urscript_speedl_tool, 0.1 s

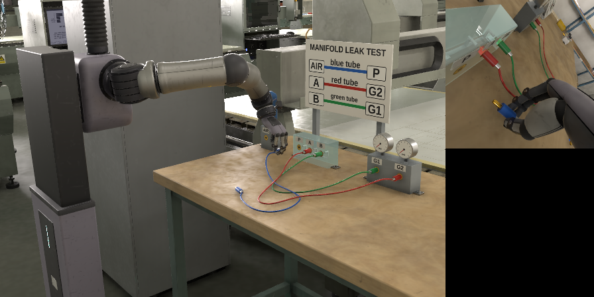R 163 516 1683, -3 100 7, 53 8 -85, 7, tips 12 26 104, 20 46 105, 6 45 105, -8 36 47. Base. Camera 569, -1 29 96, 100 4 0

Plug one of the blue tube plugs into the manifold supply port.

speedl(in_tool([0.109, -0.005, 0.011, -0.01, -0.05, 0.05]), a=5)
rq_move(255)
set_thumb([0.000, 0.000, 0.000])
set_index([0.000, 0.000, 0.000])
set_middle([0.000, 0.000, 0.000])
set_ring([0.000, 0.000, 0.000])
set_base([0.000, 0.000, 0.00])
